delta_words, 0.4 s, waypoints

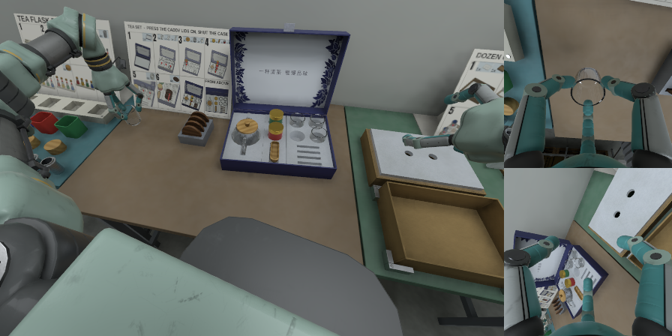R 376 267 301, 16 63 76, -16 78 -61, 95, tips 0 -56 147, 49 28 147, -48 28 147. L -425 420 569, 0 100 0, 90 0 43, 45, tips 0 31 146, 27 -15 146, -26 -15 146. Base. Head 22 52. Camera 516, 0 80 61, 100 0 0

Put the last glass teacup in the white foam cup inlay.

R right 0 open 1t500500501i500500500m500500500 L right 45 up 66 near 21 tipaway 0 close 14t500492497i489506496m511506496 B500500500 E501500
